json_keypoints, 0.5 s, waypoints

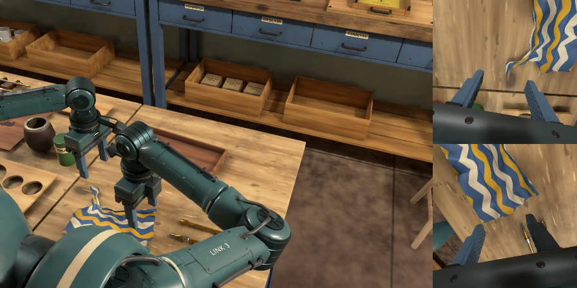R 413 -74 89, 2 1 -100, 99 -16 1, 64. L 507 109 91, -1 0 -100, -99 14 1, 64. Base. Camera -148 -415 816, 74 23 -63, 33 -94 4
{"right": {"points": [410.9, -75.3, 209.0, 371.7, -67.4, 88.4, 454.2, -80.4, 89.6]}, "left": {"points": [508.2, 108.7, 211.0, 465.6, 114.8, 91.3, 549.1, 103.0, 90.7]}, "base": [0.0, 0.0, 0.000]}

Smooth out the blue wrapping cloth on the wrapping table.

{"right": {"points": [384.7, -58.9, 203.8, 352.4, -38.3, 82.6, 428.8, -72.1, 85.3]}, "left": {"points": [508.0, 90.2, 209.0, 464.7, 105.5, 89.6, 546.7, 73.0, 88.4]}, "base": [0.0, 0.2, 0.000]}
